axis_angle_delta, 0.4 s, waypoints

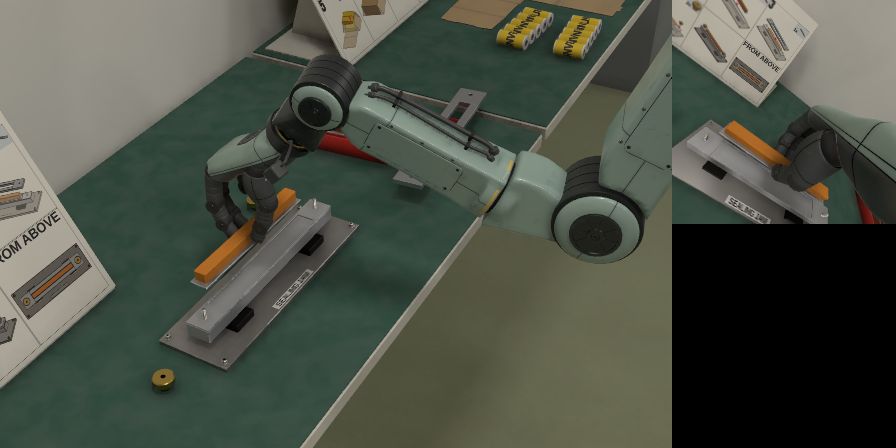R 591 287 950, 0 0 -100, 96 29 0, 14, tips 20 39 149, 31 73 150, 8 72 150, -13 51 67. Camera -263 871 1737, 60 -52 -61, -68 -74 -4

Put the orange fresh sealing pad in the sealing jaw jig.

position: -1.1 -1.4 -2.1; rotation: -0.55 0.48 -0.68 0.7; gripper: 0.0; thumb: 0.1 1.4 -0.4; index: -0.1 -0.6 -0.2; middle: 0.0 -0.8 -0.3; ring: 0.0 0.0 0.0
